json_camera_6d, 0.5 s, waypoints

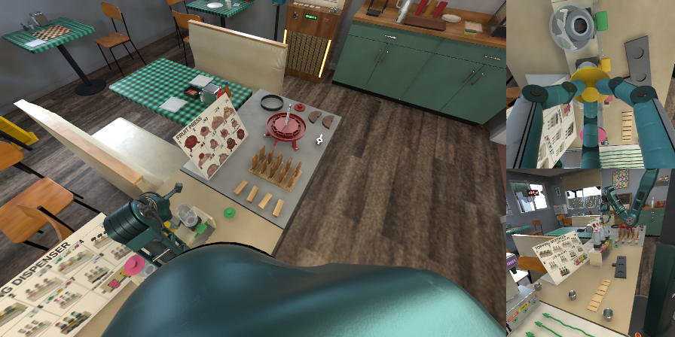R -273 179 612, -1 56 83, 34 78 -52, 16, tips 0 -16 151, 14 8 152, -14 8 151. Base. Head -25 55. Camera 923, 0 -57 -82
{"arm": {"position": [-0.273, 0.179, 0.612], "rotation": [0.939, -0.278, 0.202, 0.343, 0.782, -0.520], "gripper": 0.016, "thumb": [0.000, -0.016, 0.151], "index": [0.014, 0.008, 0.152], "middle": [-0.014, 0.008, 0.151]}, "base": [0.000, 0.000, 0.000], "head": [-0.438, 0.959]}

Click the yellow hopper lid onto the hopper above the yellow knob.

{"arm": {"position": [-0.299, 0.198, 0.610], "rotation": [0.911, -0.340, 0.231, 0.411, 0.753, -0.514], "gripper": 0.002, "thumb": [0.000, -0.005, 0.146], "index": [0.000, -0.003, 0.143], "middle": [0.000, 0.000, 0.143]}, "base": [0.000, 0.000, 0.000], "head": [-0.438, 0.959]}
